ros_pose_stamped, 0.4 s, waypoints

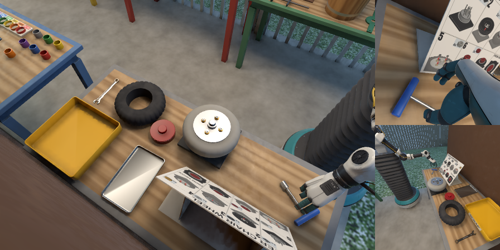R 595 -300 95, 0 0 -100, 78 -62 0, 58, tips 15 10 124, 24 83 125, 6 84 125, -10 40 66, -21 39 60. Base. Camera 917 -585 887, -46 -23 -86, -42 91 -1
pose: {position: {x: 0.5949, y: -0.2997, z: 0.0946}, orientation: {x: 0.900, y: 0.436, z: 0.000, w: 0.001}}
gripper: {position: 0.0582}
thumb: {thumb_x: 0.0152, thumb_y: 0.0102, thumb_z: 0.1242}
index: {index_x: 0.0241, index_y: 0.0832, index_z: 0.1251}
middle: {middle_x: 0.0059, middle_y: 0.0836, middle_z: 0.1254}
ring: {ring_x: -0.0102, ring_y: 0.0401, ring_z: 0.0659}
little: {little_x: -0.0215, little_y: 0.0389, little_z: 0.0598}
base: {forward: 0.0000, left: 0.0000, turn_left: 0.000}

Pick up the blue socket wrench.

pose: {position: {x: 0.5903, y: -0.2995, z: 0.0340}, orientation: {x: 0.903, y: 0.429, z: -0.002, w: -0.001}}
gripper: {position: 0.0318}
thumb: {thumb_x: 0.0152, thumb_y: 0.0211, thumb_z: 0.1243}
index: {index_x: 0.0235, index_y: 0.0723, index_z: 0.1251}
middle: {middle_x: 0.0059, middle_y: 0.0734, middle_z: 0.1255}
little: {little_x: -0.0212, little_y: 0.0390, little_z: 0.0599}
base: {forward: 0.0000, left: 0.0002, turn_left: 0.000}
